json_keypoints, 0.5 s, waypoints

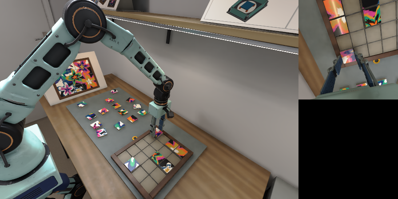R 545 -120 48, 0 0 -100, -100 -1 0, 48. Base. Camera 127 -456 598, 59 58 -56, 73 -69 6
{"arm": {"points": [545.7, -120.2, 168.2, 579.1, -119.6, 48.1, 511.6, -120.4, 48.3]}, "base": [0.0, 0.0, 0.000]}

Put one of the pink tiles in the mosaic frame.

{"arm": {"points": [545.7, -119.9, 165.7, 586.8, -119.3, 45.6, 504.0, -120.2, 45.8]}}
